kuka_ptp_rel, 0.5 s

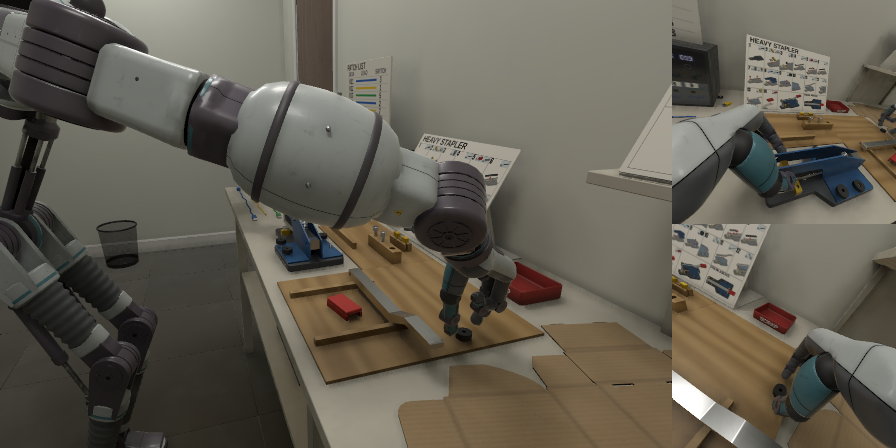R joints 103 60 -102 55 134 -45 -43, 820 -590 45, -7 19 -98, 94 34 0, 19, tips 21 31 154, 23 86 155, 8 54 93. L joints 84 54 -92 134 8 -54 128, 560 -3 103, 11 -69 -71, -99 -16 0, 17, tips 21 -32 153, 23 -84 154, 9 -55 93. Torso joints 467. Camera 534 -1143 385, 14 95 -30, 99 -14 0

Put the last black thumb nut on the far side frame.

R: PTP_REL {A1 -1.59, A2 -0.71, A3 0.93, A4 -1.27, A5 0.58, A6 0.24, A7 -1.18}
R: GRIP(19.4)
L: GRIP(17.5)
